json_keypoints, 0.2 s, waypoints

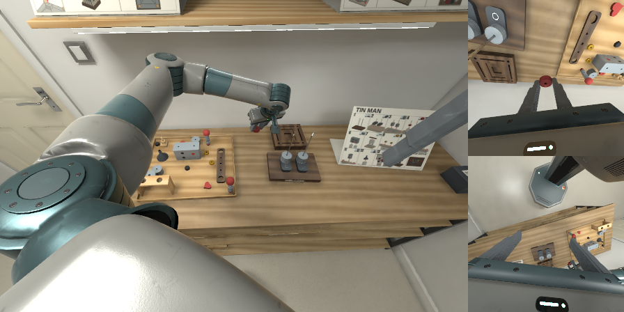R 410 -107 1360, -4 19 -98, -26 95 19, 128. L 675 331 1021, 27 38 -88, -82 58 0, 33. Base. Head 36 51. Camera 118 46 1583, 50 37 -78, 59 -81 0
{"right": {"points": [414.0, -130.1, 1477.9, 428.9, -177.1, 1345.8, 390.5, -37.1, 1374.6]}, "left": {"points": [642.6, 285.4, 1127.4, 653.6, 346.5, 1021.4, 696.7, 315.9, 1021.4]}, "base": [0.0, 0.0, 0.000], "head": [0.634, 0.888]}

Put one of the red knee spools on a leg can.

{"right": {"points": [414.0, -130.1, 1477.8, 428.9, -177.1, 1345.8, 390.5, -37.1, 1374.5]}, "left": {"points": [664.4, 222.4, 1146.3, 686.5, 278.4, 1040.2, 718.6, 248.6, 1040.2]}, "base": [0.0, -0.1, -0.001]}
